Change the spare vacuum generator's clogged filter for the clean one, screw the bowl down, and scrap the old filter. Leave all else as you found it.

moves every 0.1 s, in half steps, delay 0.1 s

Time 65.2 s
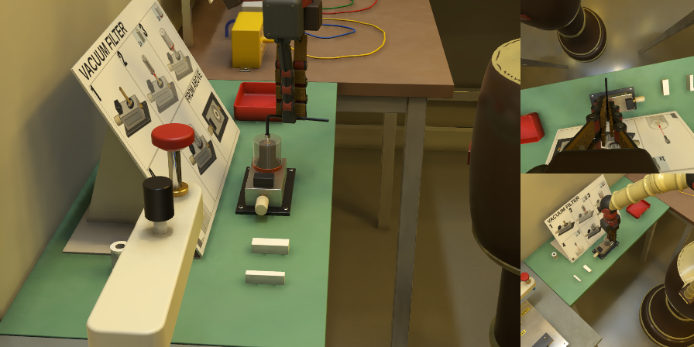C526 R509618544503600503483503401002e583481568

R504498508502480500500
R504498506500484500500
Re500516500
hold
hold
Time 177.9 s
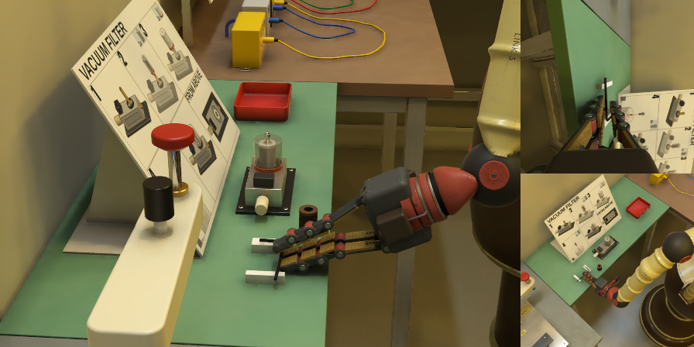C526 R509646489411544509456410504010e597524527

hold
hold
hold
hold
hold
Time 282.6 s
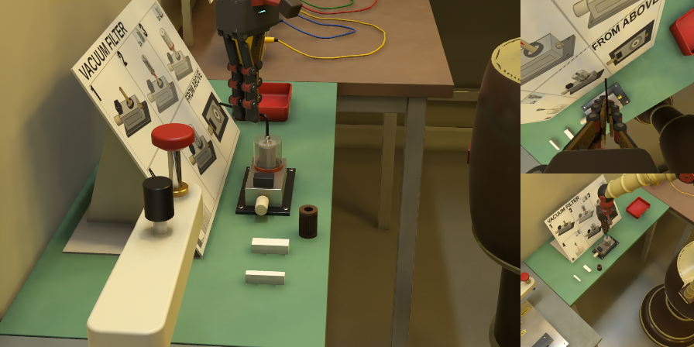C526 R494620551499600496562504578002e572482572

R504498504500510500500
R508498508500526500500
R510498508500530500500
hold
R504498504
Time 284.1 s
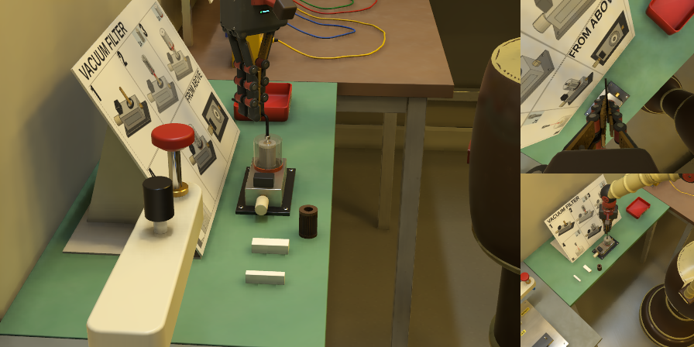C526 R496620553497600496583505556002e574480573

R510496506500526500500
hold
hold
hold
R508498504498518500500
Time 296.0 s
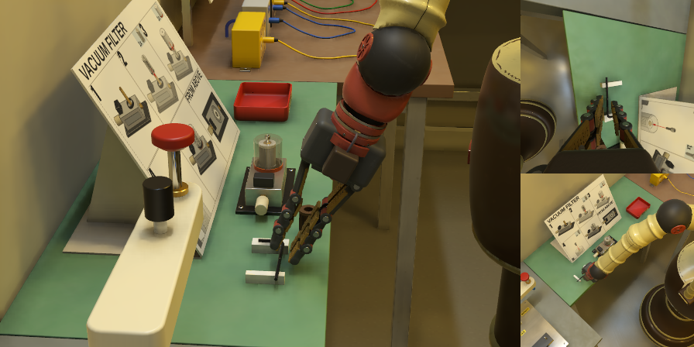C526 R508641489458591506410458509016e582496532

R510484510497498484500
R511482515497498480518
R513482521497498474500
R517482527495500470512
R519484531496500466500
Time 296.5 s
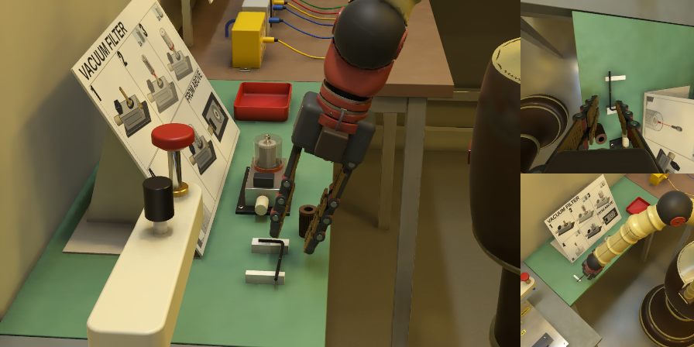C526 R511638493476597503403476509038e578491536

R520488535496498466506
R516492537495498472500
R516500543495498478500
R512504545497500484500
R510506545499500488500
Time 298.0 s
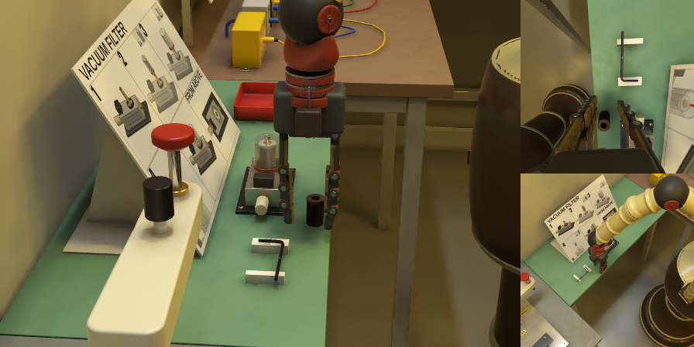C526 R515641510501600499400501508041e570490545

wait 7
R506496500
R510496500
R514496503
R514496505
R510496508
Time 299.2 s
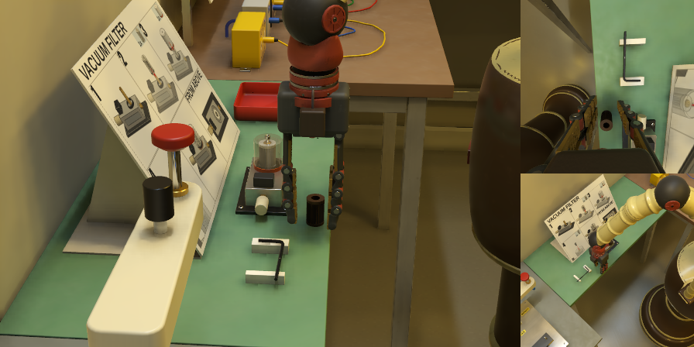C526 R517641510501600499400501508041e571489545

R505498512
R503498520
R505498524
R507496524
R507496524
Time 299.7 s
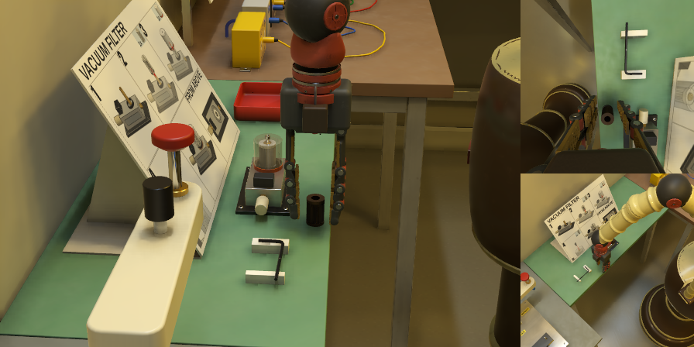C526 R518641514501600499400501508041e572489547

R505498520
R503498518
R503498514
hold
R504498504
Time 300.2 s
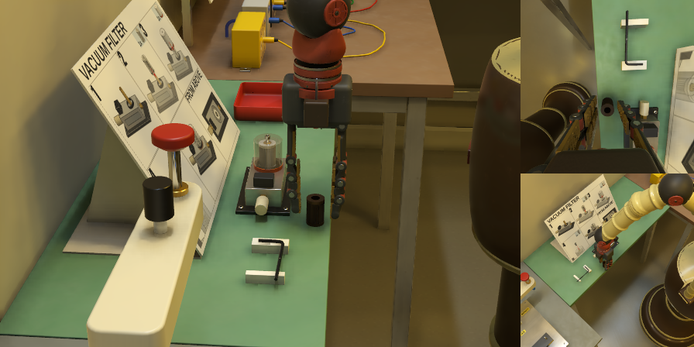C526 R518641518501600499400501508041e572488549

hold
hold
R502496504
R502496506500500500477
hold
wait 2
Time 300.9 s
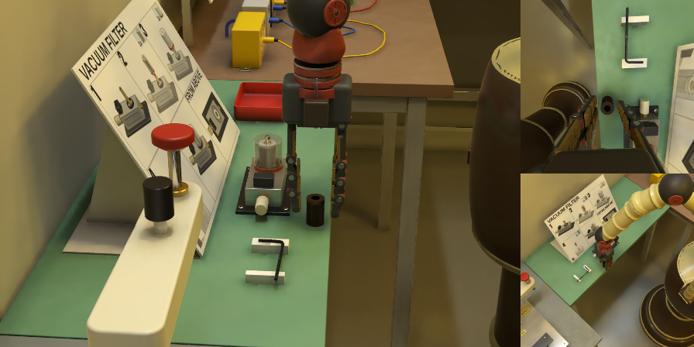C526 R518641519501600499400501508041e572488550

hold
hold
hold
hold
hold
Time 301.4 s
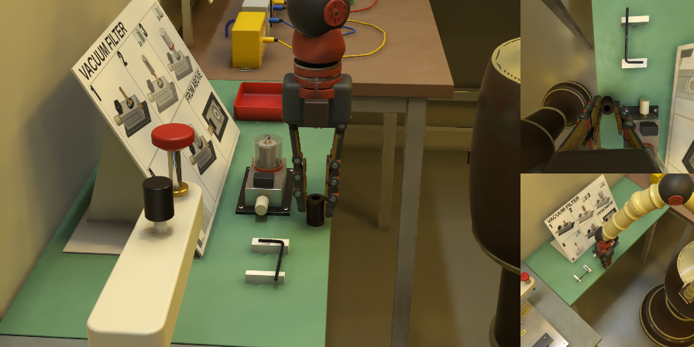C526 R518641519501600499400501508024e572488550

hold
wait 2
R502490502
R502484502
R502474504
R502468508
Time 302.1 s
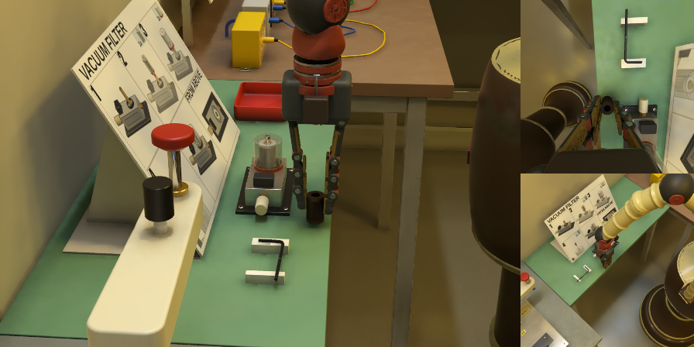C526 R518639519501600499400501508024e573487550

R503460526
R504458548
R505460574
R506470592
R507480604
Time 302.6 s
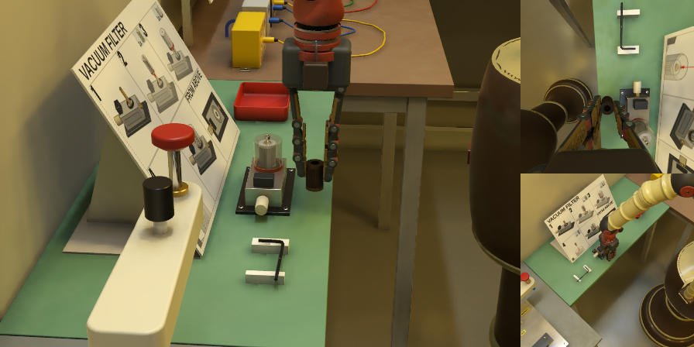C526 R518631532501600498400501508024e578480560

R507486610
R507490614
R507492616
R499492616
R491494614
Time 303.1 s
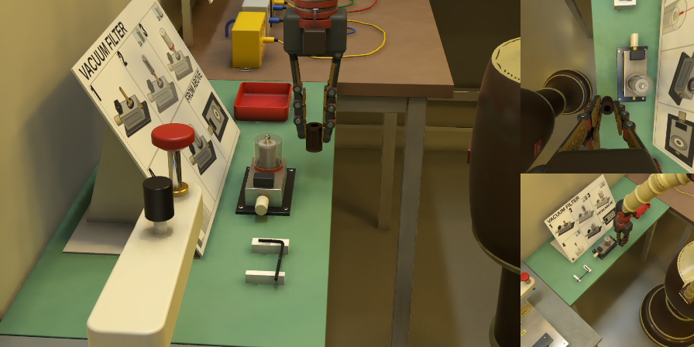C526 R519629560501600498400501508024e580476574

R483496611
R479498611
R477498611
R479496609
R477498603
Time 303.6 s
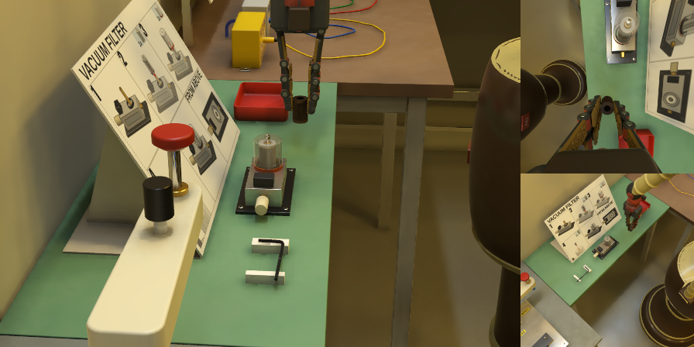C526 R514628588501600498400501508024e578477587

R473500599
R470502597
R468500597
R468502595
R468504593
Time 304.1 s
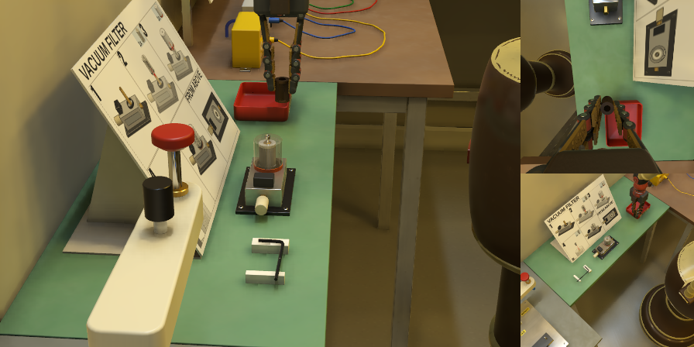C526 R506629612501600498400501508024e573480598

R474512579
R479520563
R484526545
R488528534
R495528520
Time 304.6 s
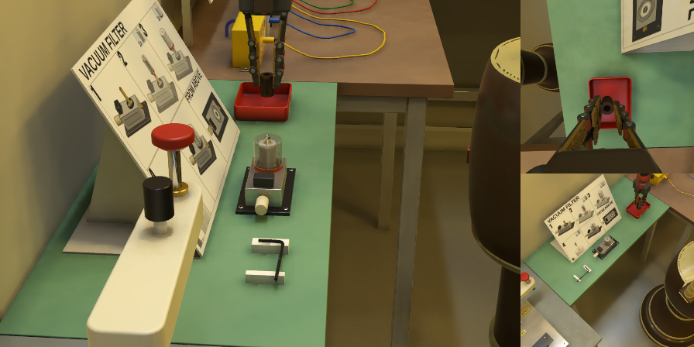C526 R501635627501600499400501508024e566487606

R498526510
R500518502
R502512500
R502504500
hold
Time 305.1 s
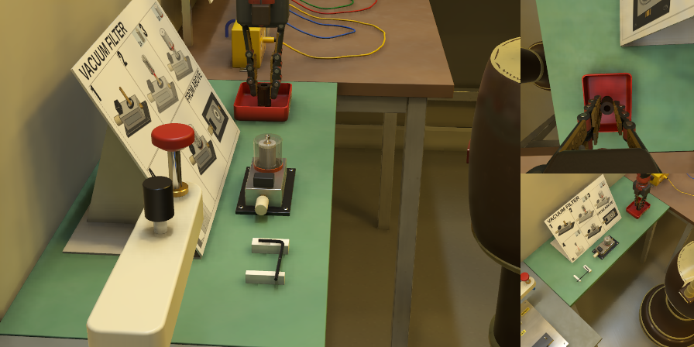C526 R500640628501600499400501508024e563490607

R502498502
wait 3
R502500500
R504502500
hold
hold
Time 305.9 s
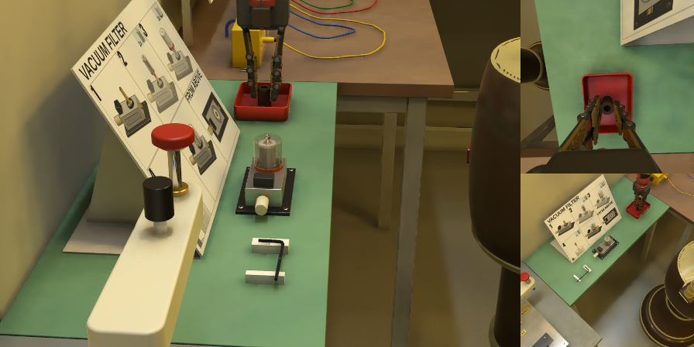C526 R500640628501600499400501508024e563490607

R504498500500500500520
hold
hold
R502498502
hold
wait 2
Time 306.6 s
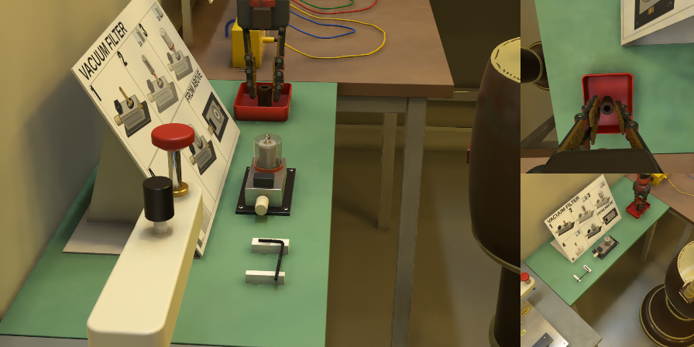C526 R500641628501600499400501508038e563490607

hold
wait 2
R502492500
R502486500
R502478500
R504474502
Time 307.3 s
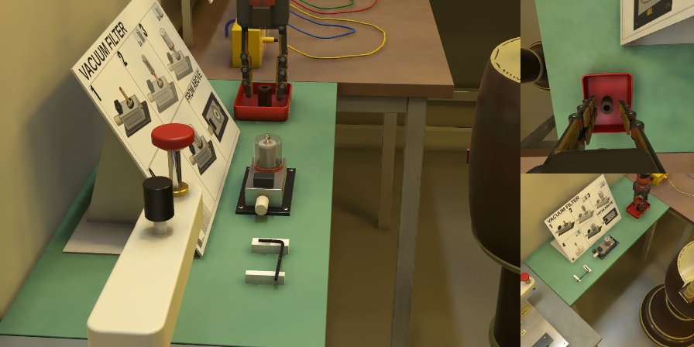C526 R500639628501600499400501508044e564489607

R502466502
R504460500500500500534
R506450500
R514444501500500500540
R520438501500500500540
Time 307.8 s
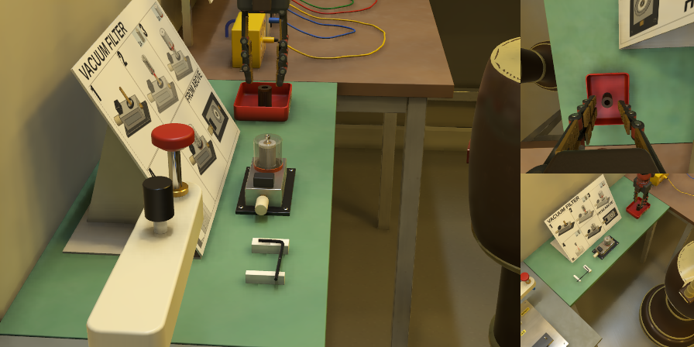C526 R501630628501600499400501508044e570483605

R528440499500500500540
R536442498500500500540
R540446498500500500540
R540452498498500498540
R534460500498500498540
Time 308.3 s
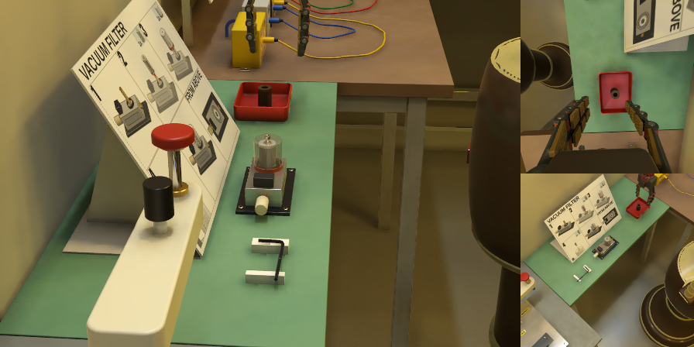C526 R508616627500600500400500508083e582474602

R524468501500500500540
R518478499500500500536
R510486498
hold
hold
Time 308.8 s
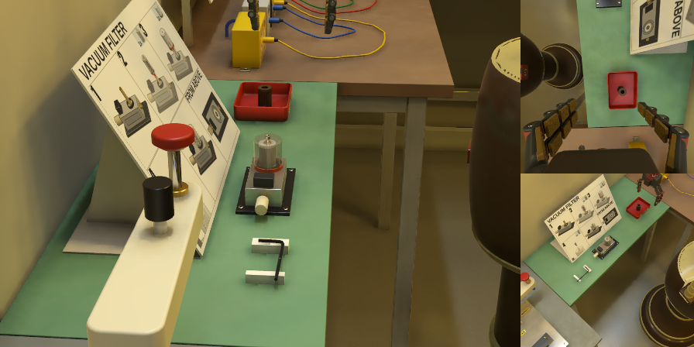C526 R513611626500600499400500508126e587472601

hold
hold
hold
hold
hold
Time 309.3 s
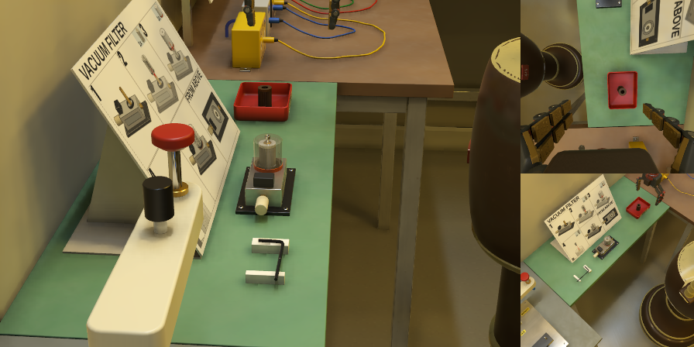C526 R513611626500600499400500508132e587472601

hold
hold
hold
hold
hold
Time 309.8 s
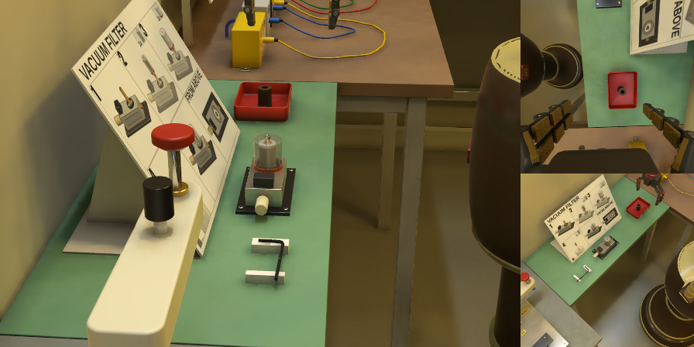C526 R513611626500600499400500508132e587472601

done
